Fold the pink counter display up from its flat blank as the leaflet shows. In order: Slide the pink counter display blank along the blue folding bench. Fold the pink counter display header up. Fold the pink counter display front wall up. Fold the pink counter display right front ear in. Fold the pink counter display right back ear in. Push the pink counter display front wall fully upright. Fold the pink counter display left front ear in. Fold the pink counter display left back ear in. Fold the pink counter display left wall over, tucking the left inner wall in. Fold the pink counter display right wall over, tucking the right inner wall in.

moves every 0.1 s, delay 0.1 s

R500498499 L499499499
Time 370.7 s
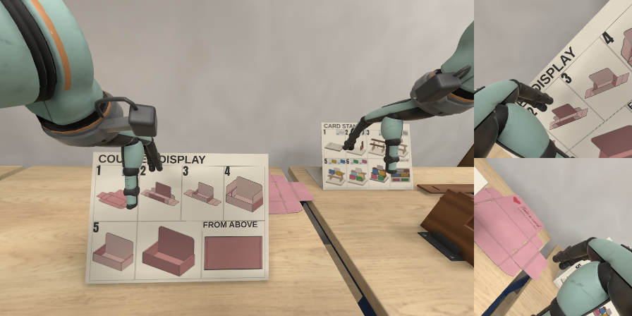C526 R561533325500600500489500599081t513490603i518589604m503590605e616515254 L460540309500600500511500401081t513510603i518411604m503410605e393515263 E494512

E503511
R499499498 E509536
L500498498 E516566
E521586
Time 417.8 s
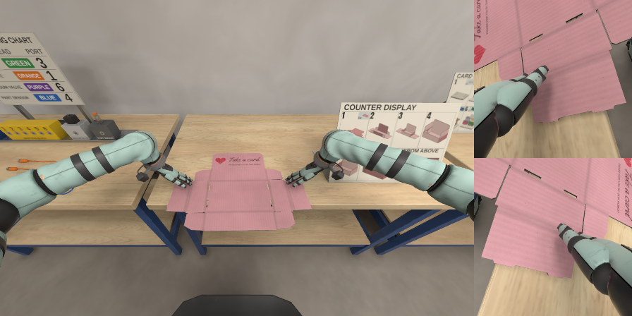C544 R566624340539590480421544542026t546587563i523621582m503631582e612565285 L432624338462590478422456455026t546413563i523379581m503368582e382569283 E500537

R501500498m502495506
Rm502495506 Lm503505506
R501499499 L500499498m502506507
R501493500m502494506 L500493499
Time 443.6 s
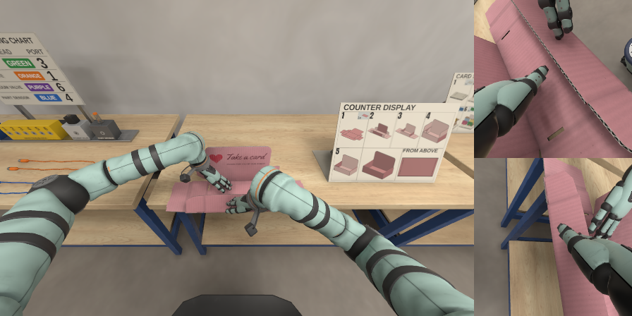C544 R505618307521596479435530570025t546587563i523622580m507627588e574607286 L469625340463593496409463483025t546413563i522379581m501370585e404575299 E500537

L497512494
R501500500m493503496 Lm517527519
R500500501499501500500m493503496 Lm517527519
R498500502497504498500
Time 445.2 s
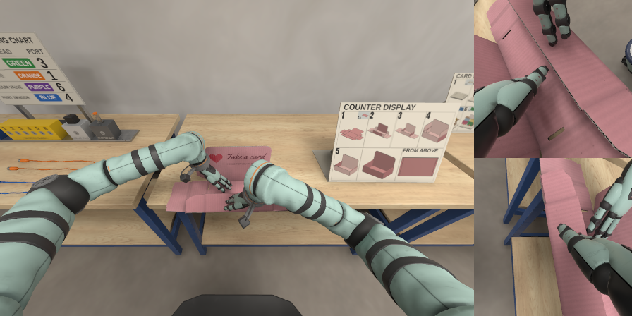C544 R505616306524594475437535569026t546587563i523622580m501630584e574600292 L469624339463593496409463482025t546413563i522379581m504371585e404575298 E500537

R510496486498491500500
R513498485498490500500m497500499 Lm517530519
R518503485499488500500m497500500
R523507486499487499500m499500500 Lm515529518
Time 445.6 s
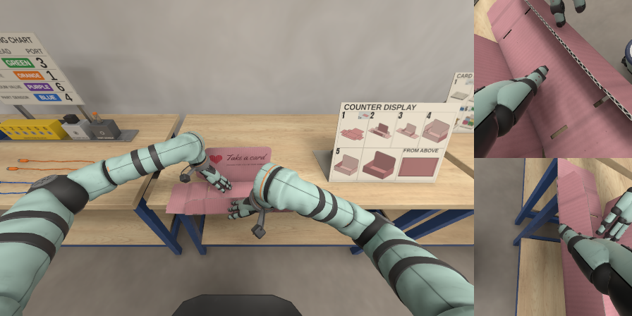C544 R510616301528594478426535558027t546587563i523622580m498632582e580601289 L469624339463593496409463482025t546413563i522379581m508371586e403575298 E500537

R534505489497488497500m502499502e527505481
R546499493496488496500m503499501e536496482 Lm514529519
R551497495496488495500m505499502e540491480
R552499497497489495500m504499501e540488478 Lm513529519
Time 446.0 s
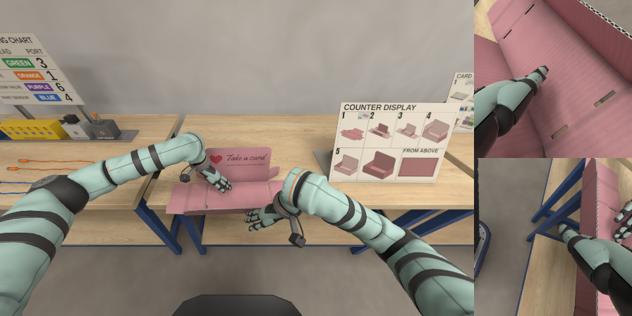C544 R529616298536591481419541542026t546587563i523622580m500630584e594601281 L469624339463593496409463482025t546413563i522379581m508372586e403575298 E500537

R552500499498489496500m503500500e541487474
R550501500498489497500e535491470 Lm512528519
R534501500498492498500m501499501
hold
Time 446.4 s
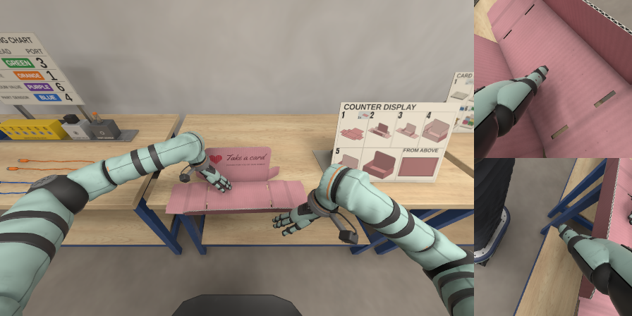C544 R547617298542590485416544530026t546587563i523622580m503630584e606598272 L469624339463593496409463482025t546413563i522379581m508372586e403575298 E500537

R502500499 Lm511527518
R499499500500500499500 Lm511527518
Lm510527518
R501499500
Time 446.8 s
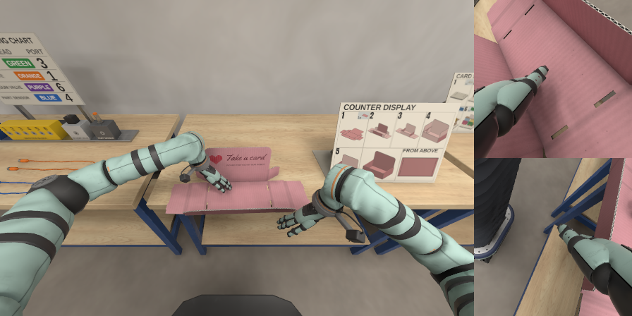C544 R549617298543589485416546529026t546587563i523622580m504629585e608597270 L469624339463593496409463483025t546413563i522379581m507372586e403575299 E500537

R511502505500499500500 Lm510526518
R522505512500498500500 Lm509526518
R525502520500496500500e501506491
R521497528500493500500e499498503 Lm508525518
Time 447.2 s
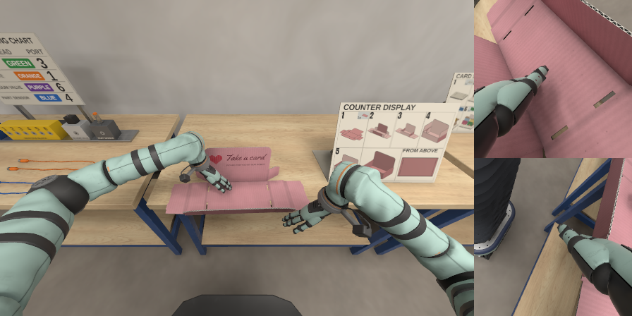C544 R555618302543589486415545527026t546587563i523622580m504629585e610598267 L469624339463593496409463483025t546413563i522379581m506372587e403575299 E500537

R511494533501493499500e498489516
R501492536501495499500e492489524 Lm508525517
R489493533e484494528
R479494527e479497528 Lm508524517
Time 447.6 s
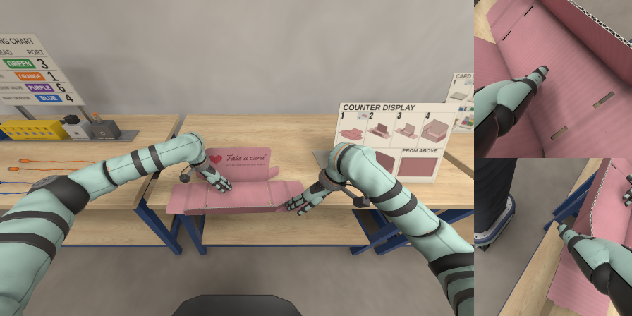C544 R557616318544589489413546519025t546587563i523622580m505628586e606595275 L469625339463593496409463483025t546413563i522379581m505372586e403575299 E500537

R474494517m498500500e480498524
R472494506m498501499e483498519
R472495497e486499514 Lm507524517
R473497492i500500499e488501510
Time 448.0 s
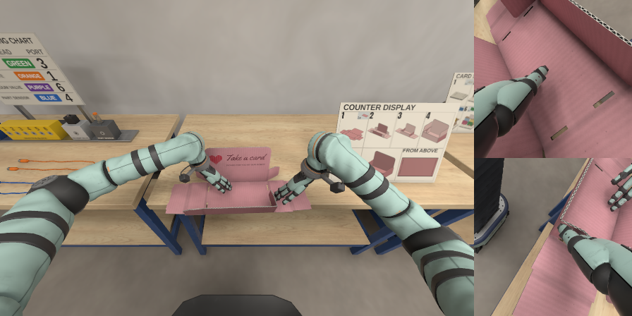C544 R546614322545589490413546519025t546587563i522621582m503629586e599593284 L469624339463593496408463484025t546413563i522379581m505372586e403575299 E500537

R476501486i500500499
R480504482
R488503487 Lm507524518
R495501495i501500500
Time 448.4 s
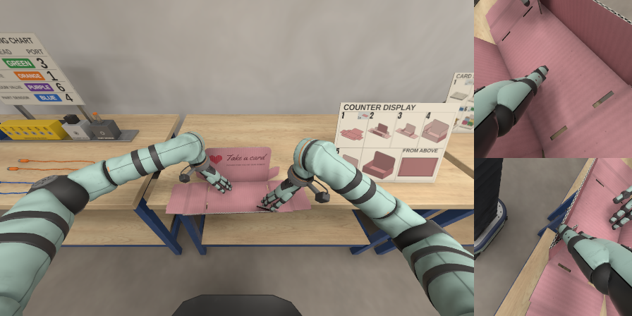C544 R538615316545589490413546520025t546587563i522620581m503629585e596594285 L469624339463593496408463484025t546413563i522379581m505372586e403575299 E500537

R499500499 Lm507524518
hold
R501499501
R509498510i502500500
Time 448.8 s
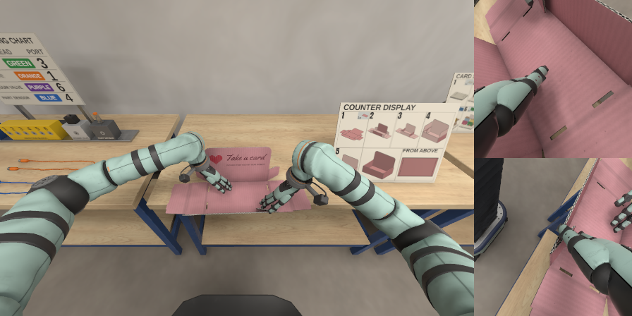C544 R537615316545589490413546520025t546587563i522620581m503629585e596595285 L469624339463593496408463484025t546413563i522379581m504371586e403575299 E500537

R520498520i502499501 Lm506524518
R525499518e505502495
R524499511i500501500e506503492 Lm506524519
R525500510500498500500
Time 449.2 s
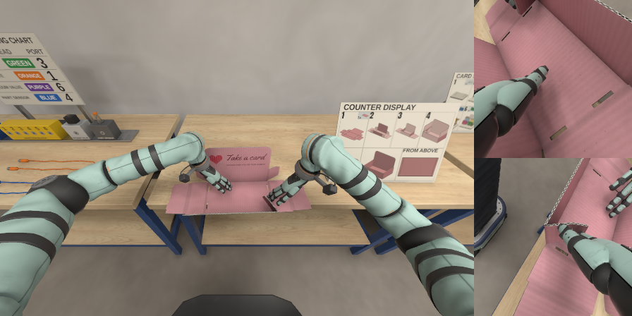C544 R546615322544589490413545519024t546587563i524619582m503629585e598594284 L469624339463593496408463484025t546413563i522379581m504371586e403575299 E500537

R527502514500495499500 Lm506523519
R529501522500494499500i499500500e506496499
R531499531500494500500i499499500e502493505 Lm507522518
R529498538501494500500 Lm507523518
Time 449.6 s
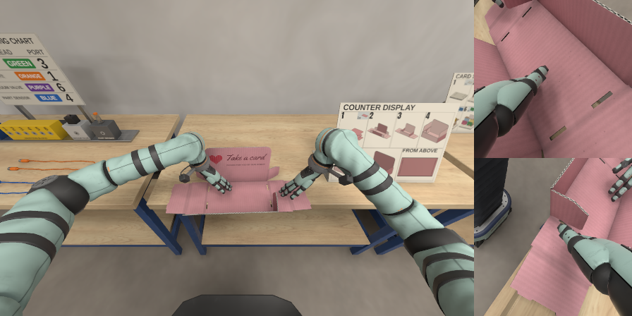C544 R560616332545589493412545512025t546587563i523620582m503629585e601593282 L469624339463593496408463484025t546413563i522379581m503371586e403575299 E500537

R526497543501495499500 Lm507522517
R519498546501495499500i500499500e481488523
R512498549501495499500i500499500e474485528 Lm507521516
R501498549501496499500i500503497m501500500 Lm507522517
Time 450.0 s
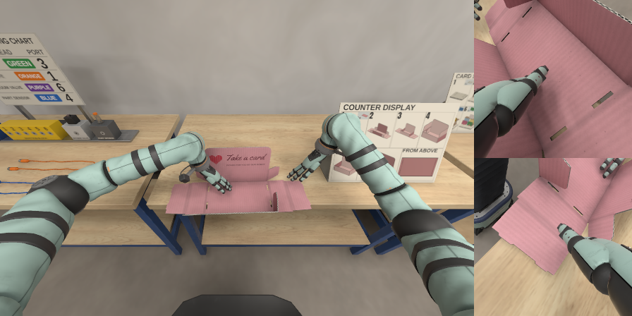C544 R569615352545589496411545506023t546587563i522617586m503629585e593588292 L469625339463593496408463485025t546413563i522379581m503372587e403575299 E500537

R491499547502497499500
R481500538502497499500 Lm507522516
R474500525i500500499
R472500507i500500499
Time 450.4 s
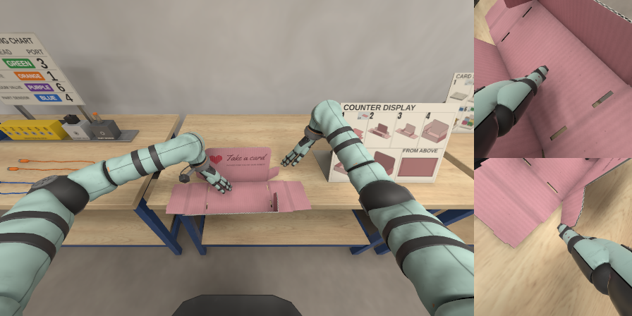C544 R564616367545589497411545503025t546587563i522620583m504629585e580582301 L469625339463593496408463485025t546413563i522379581m504371586e403575298 E500537

R472501491
R480501481501499500500i500499500
R490501476i501503496
R502501476
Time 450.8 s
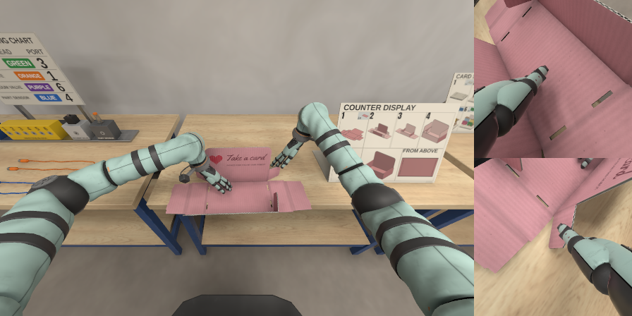C544 R554616363546589499411546502023t546587563i522617586m504629585e577585301 L469625339463593496408463485025t546413563i522379581m504371585e404575299 E500537

R513500477499502500500
R512498472499504500500i501503495 Lm507523518
R505498466499505500500i501503495e525510481
R493499466499506500500i501503495
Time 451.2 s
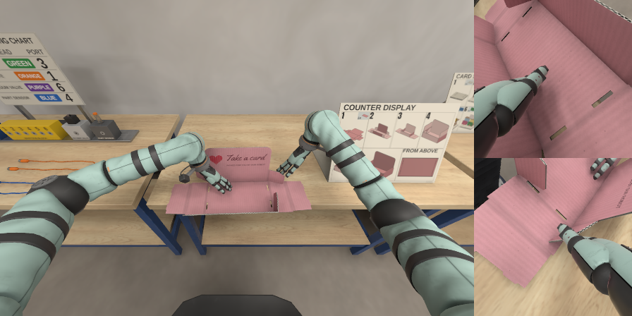C544 R557616349546589498411546507024t546587563i522619584m504629585e590591292 L469625339463593496408463484025t546413563i522379581m504371585e403575299 E500537

R482499469499506500500i501503495
R476498477499505501500i502503495 Lm507522518
R473499487499505501500i502503495
R473500497499505500500i501500498e485502508
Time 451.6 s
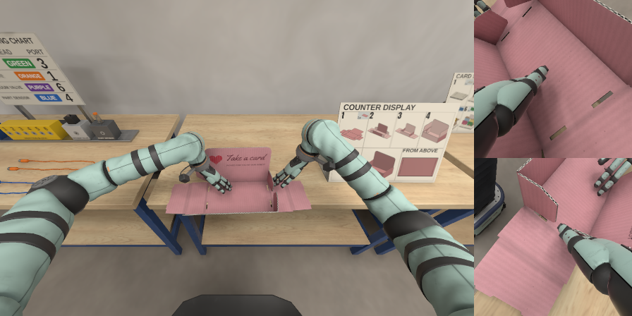C544 R549616340545589494412546513024t546587563i522620583m503628586e593592290 L469624339463593496409463484025t546413563i522379581m504371586e403575299 E500537

R474501504499505501500
R479502510499504501500i499500500 Lm507522517
R485502514i499499500
R491501510500501500500m499502497
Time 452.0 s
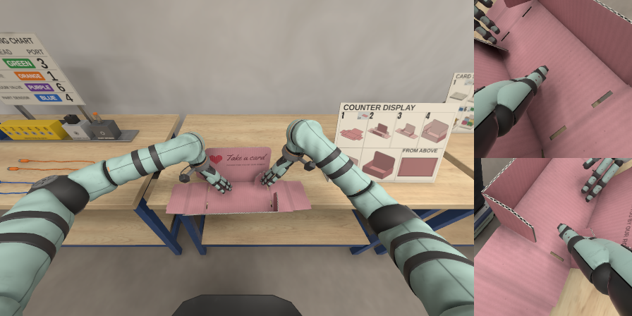C544 R539617342545589490413546518023t546587563i522618585m505628587e586592293 L469625339463593496408463484025t546413563i522379581m504371586e404575299 E500537

R497500504
Ri501504495
Rm497501498
Rm497502498
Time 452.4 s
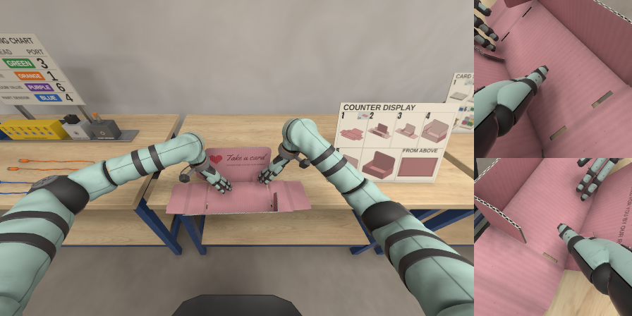C544 R538617344545589490413546519023t546587563i522617586m505628586e583592295 L469625339463593496408463484025t546413563i522379581m504371586e403575299 E500537

hold
R501498498
R505496492i500499500m496501499
R508493487500501500500i500502497 Lm506522516
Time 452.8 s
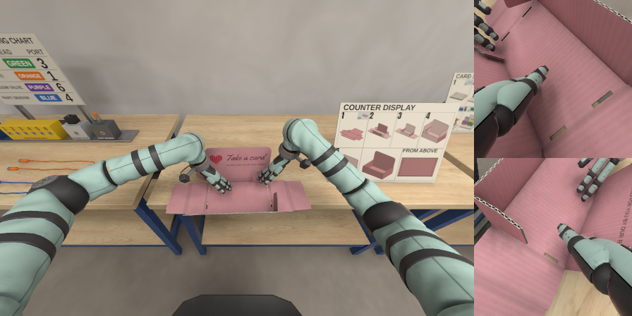C544 R539616342545589490413546519024t546587563i522618585m503630584e585592294 L469625339463593496408463485025t546413563i522379581m504371586e404575299 E500537

R509490484500502500500
R506487483500503501500
R500482485500505501500e512491499 Lm506523517
R493480486500509502500m501500500 Lm507521517
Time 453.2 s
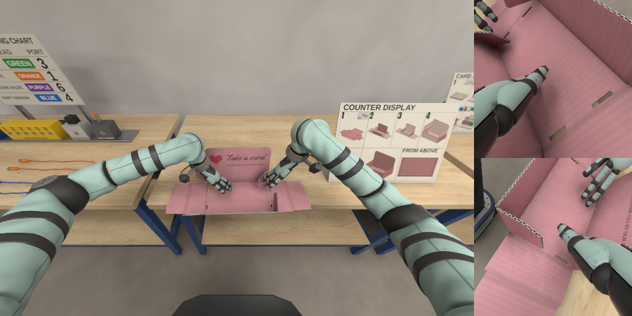C544 R541611335544589489414545523024t546587563i522618585m501629585e592588293 L469624339463593496408463485025t546413563i522379581m503372585e403575299 E500537

R485482484500513503500m502500501 Lm507521517
R478485482500516503500
R475489482501517503500 Lm506522518
R472493483501518503500m501500500e493497505 Lm506523518
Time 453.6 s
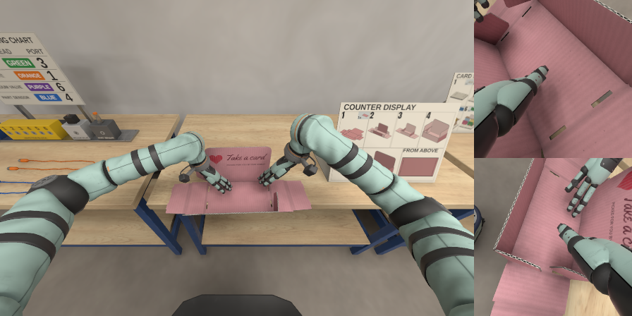C544 R533605328538591482419542540024t546587563i522618585m503630585e594584294 L469624339463593496408463485025t546413563i522379581m504371585e404575299 E500537

R469498484502518504500m500499500
R466501485503517505500
R465503485503517505500
R471502487502515504500 Lm507523518
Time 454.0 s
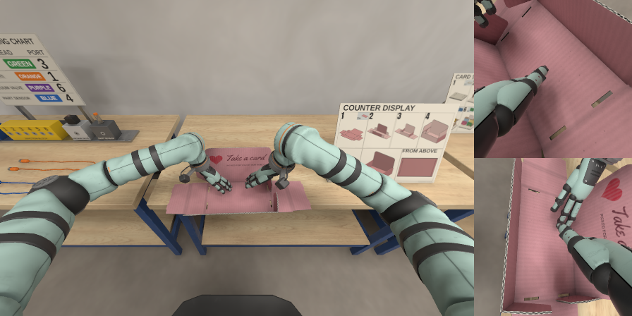C544 R517605320526594477432535565023t546587563i522618585m503628586e588583298 L469625339463593496408463485025t546413563i522379581m504371585e404575299 E500537

R485500493501508502500
R496499498e496504501
hold
hold
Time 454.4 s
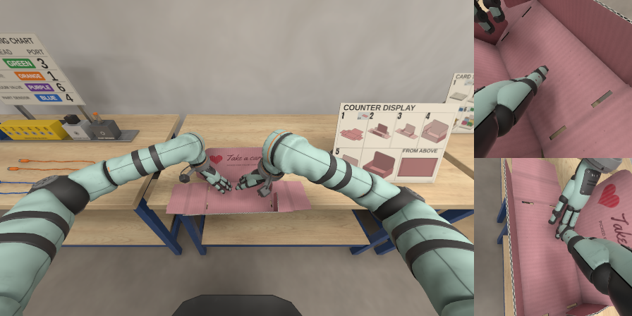C544 R513605318522594476436533570023t546587563i522618585m503628585e585583299 L469625339463593496408463485025t546413563i522379581m504371585e404575299 E500537

Rt502499500 Lm507523519
Rt517487506i499501498m500499502
Rt525460519i498498501m500494504
Rt513431531i496494503m500487505 Lm507522518
Rt479412529i497496502m500484503
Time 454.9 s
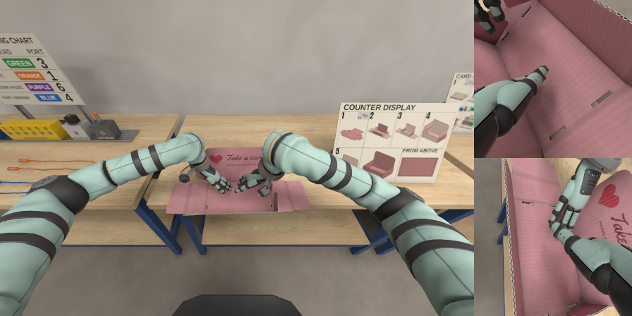C544 R513605318522594476436533570041t566567574i521616587m503625589e585583299 L469625339463593496408463485025t546413563i522379581m504371586e404575299 E500537

Rt445415510
Rt449443498i499498501
Rt467470490m500499500 Lm507522517
hold
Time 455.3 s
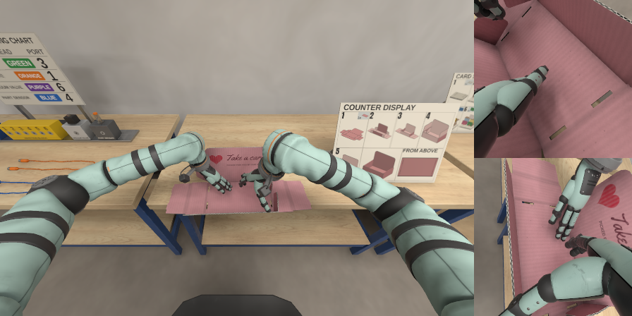C544 R513605318522594476436533570081t520476594i518612589m503611591e585583299 L469625339463593496408463485025t546413563i522379581m504371586e404575299 E500537

Rt496496496
hold
R500502500500502500500t499503502i500495504m500496503 Lm507523517
R497512498501509501500t499508507i500489508m500491507
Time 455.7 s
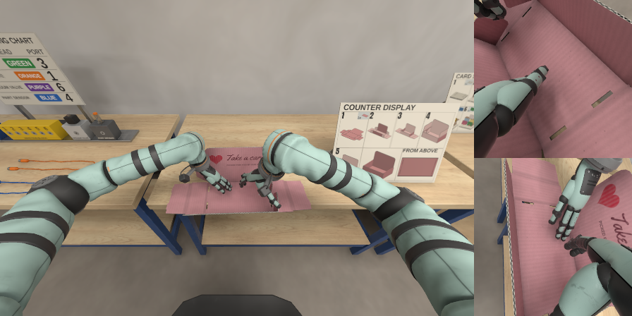C544 R513605318522594476436533570081t513469589i518611590m503611591e585583299 L469624339463593496408463485025t546413563i522379581m504371586e404575299 E500537

R495522495501514502500t500511509i500486510m500488509
R496527495502514502500t500510507i500487509m500488509
R498528496502510501500i500489507m500488508e498525486
R499527498501505501500t500504502i500493504m500494503
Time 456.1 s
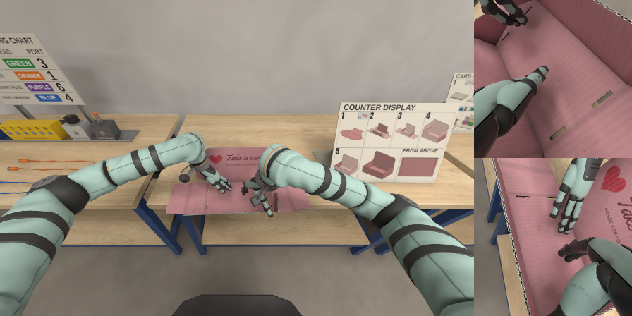C544 R511615316516595475450530581081t513480598i518596601m504598601e585592294 L469625339463593496408463485025t546413563i522379581m504371586e404575299 E500537

R499522502t500504502i500495502m500494503
R500513509499500499500t500505503
R499504515498500498500i500499500m500499500
R499499519496500498500t500505501i500495501m500495501
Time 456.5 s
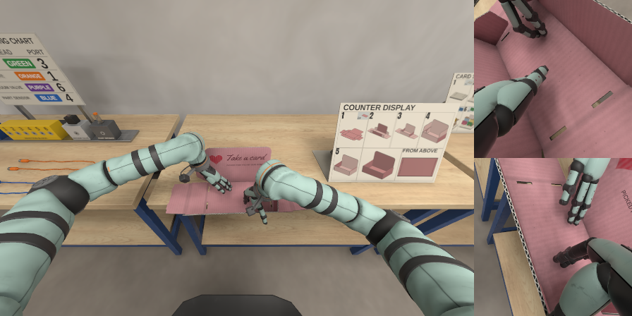C544 R511623318515595474452530582081t513484601i517588605m504592604e584596292 L469625339463593496408463484025t546413563i522379581m504371586e403575299 E500537

R498497520494500497500t500501501i500503499m500499500
R499499515494500497500t499504502
R499500510496500498500t499504502m500502500 Lm507522518
R500503505
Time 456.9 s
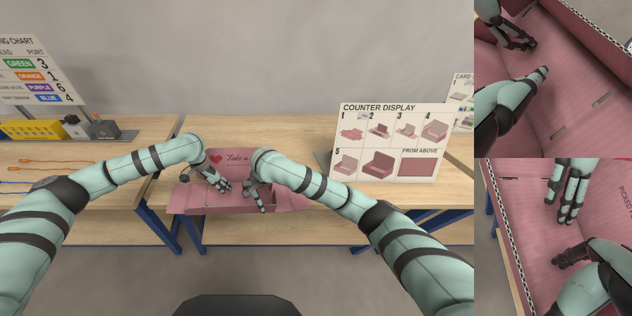C544 R510623325520592465453540579081t512484601i517588605m504589605e579592297 L469625339463593496408463485025t546413563i522379581m504371586e404575299 E500537

R500506500500500499500t501506502
R501509498t501507503m499503500
R501511497t501508503m500504501 Lm507522518
Rm500504501
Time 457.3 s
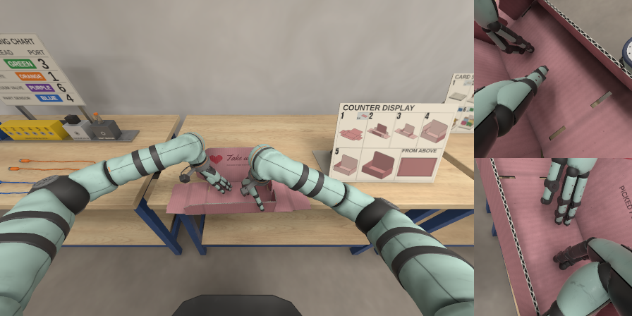C543 R510623327520592467454539580081t513485601i517589604m503588604e579593297 L469625340463593496409463484025t546413563i522379581m503371585e404575300 E500537

Rt500510504m500505501
Lm508522517
Rt500511504m501506501
L497511499
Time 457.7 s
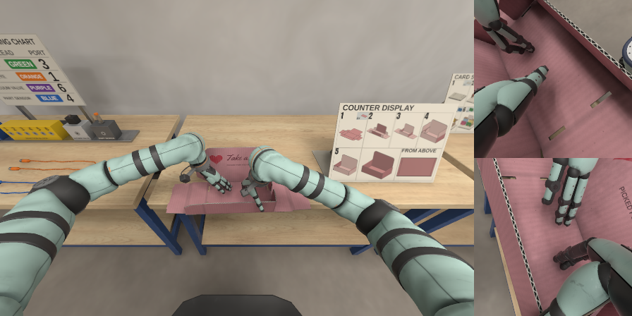C543 R510623326520593468454538580081t513486602i517589604m502589604e579593297 L469625340463593496409463484025t546413563i522379581m503371585e404576300 E500537

Rt501511503 L499504502496501510500m508523517
Rt501512504m502506501 L501497504496500509500
Rm502507501 L501491503m507522516
L498485500m504519513
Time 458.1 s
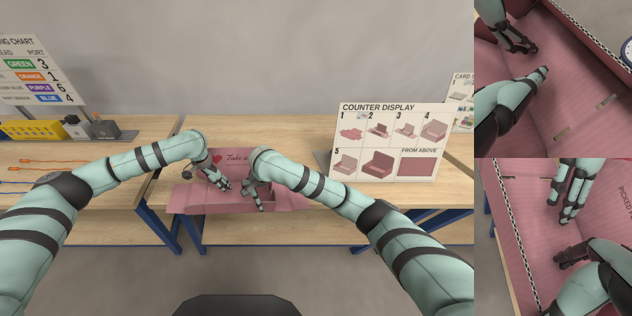C544 R509623326519593468453538580081t514487603i517589604m503589604e579593297 L469622340460591494410460484021t546413563i522379581m509380593e405574301 E500537

Rt499512503 L496477497498500505500m502513508
Rm501509500 L494470493499499503500m495490494
Rt498512503 L488465487499495502500m494482488
L482464480499491501500m494482487e477476491
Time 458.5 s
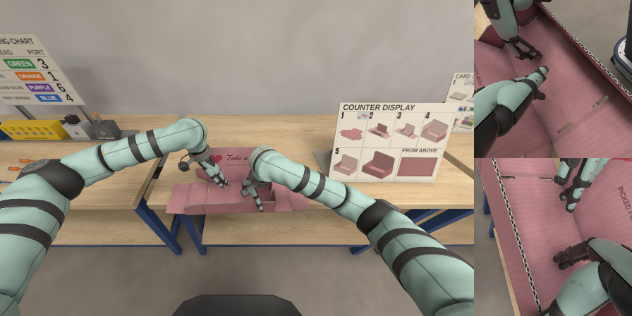C544 R510623326519593468453537580081t514489603i517589604m504588605e579593297 L467612337456589492412455484016t546413563i522379581m509389600e405566302 E500537

Rm501510499 L481471468499491500500m496490492
L481481457499492500500m498493493
Rt498509502m501511499 L481489452499493500500m499495495
R501511499t498509502 L481495451499495500500
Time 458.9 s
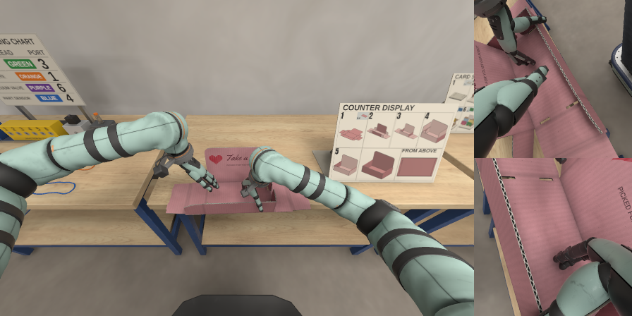C544 R510623326519593468454537580081t513490603i517589604m503589605e579593297 L458601319457589487415455471024t546413563i522379581m504373587e389555294 E500537

L482501450498495500500
Rt498508502m501512499 L483507451498495500500
Rt498507502 L486517454498496500500
Rm502512499 L489526463e484526480
